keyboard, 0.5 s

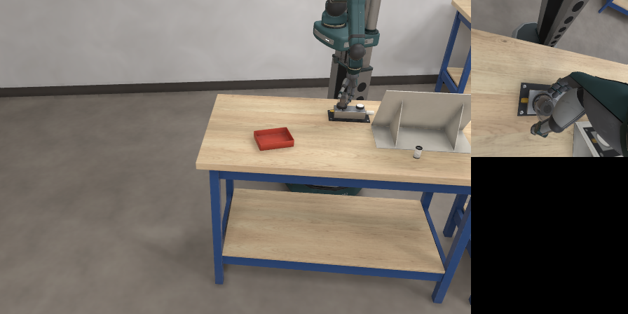R 518 1000 1905, -41 80 -44, 54 60 59, 75, tips 15 2 124, 21 94 125, 4 91 125. Base. Camera 1960, 0 58 82, 100 1 0

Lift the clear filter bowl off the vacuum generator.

> d2 s3 k1 e46 x1 index 0 -1 0
